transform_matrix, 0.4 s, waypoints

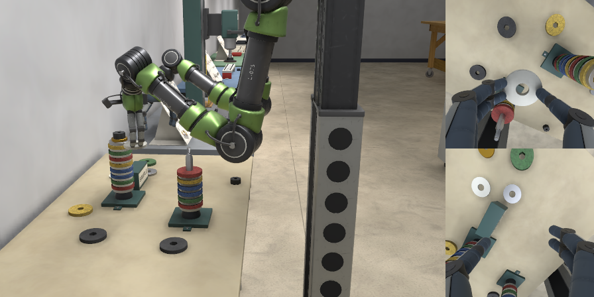R 472 -304 213, -1 1 -100, -78 -62 0, 93, tips 0 -56 145, 12 54 147, -12 54 147. L 459 65 260, 0 0 -100, 40 -92 0, 46, tips 0 35 145, 12 -28 147, -12 -29 146. Base. Camera 82 1358 631, 9 -95 -29, -100 -9 -1
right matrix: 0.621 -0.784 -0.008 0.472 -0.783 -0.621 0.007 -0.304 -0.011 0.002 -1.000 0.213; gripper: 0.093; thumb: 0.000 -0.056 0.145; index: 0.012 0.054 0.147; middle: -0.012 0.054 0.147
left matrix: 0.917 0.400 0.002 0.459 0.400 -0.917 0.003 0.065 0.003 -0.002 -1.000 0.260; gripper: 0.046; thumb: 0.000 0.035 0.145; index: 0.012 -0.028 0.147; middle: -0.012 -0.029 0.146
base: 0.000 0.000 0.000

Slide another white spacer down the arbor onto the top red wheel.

right matrix: 0.428 -0.904 -0.004 0.547 -0.904 -0.428 -0.001 -0.431 -0.001 0.004 -1.000 0.123; gripper: 0.094
left matrix: 0.994 0.112 -0.006 0.332 0.112 -0.994 -0.002 0.049 -0.006 0.001 -1.000 0.272; gripper: 0.031; thumb: 0.000 0.023 0.143; index: 0.012 -0.016 0.144; middle: -0.012 -0.024 0.145
